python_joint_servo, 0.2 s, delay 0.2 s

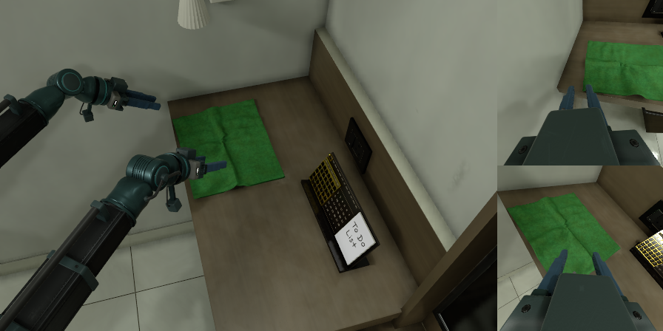R joints -5 97 97 -11 -42 -1, 822 -137 869, 75 -7 -65, 9 -97 21, 50. L joints 3 147 149 36 -49 -46, 908 106 879, 67 -41 -61, -50 -87 3, 22. Torso joints 537. Camera 309 -543 1706, 52 31 -80, 50 -86 0
right.servo_j([-0.083, 0.097, 0.097, -0.198, -0.730, -0.020])
right.gripper.move(0.050)
left.servo_j([0.048, 0.147, 0.149, 0.625, -0.856, -0.799])
left.gripper.move(0.022)
torso.move(0.537)

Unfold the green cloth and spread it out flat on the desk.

right.servo_j([-0.155, 0.053, 0.053, -0.673, -0.817, 0.708])
left.servo_j([-0.024, 0.164, 0.166, 0.484, -0.943, -0.704])
